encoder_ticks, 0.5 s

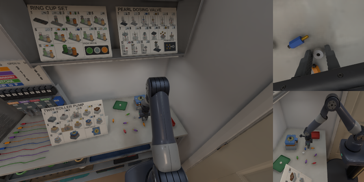R joints 6 55 87 0 38 -6, 519 -48 13, -1 0 -100, 0 -100 0, 29. Torso joints 586. Base. Camera 26 136 774, 77 -16 -62, -20 -98 0
2115,2678,3043,2045,2476,1985,29,586,0,0,2048

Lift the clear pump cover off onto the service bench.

2112,2612,2974,2045,2610,1977,29,586,0,0,2048
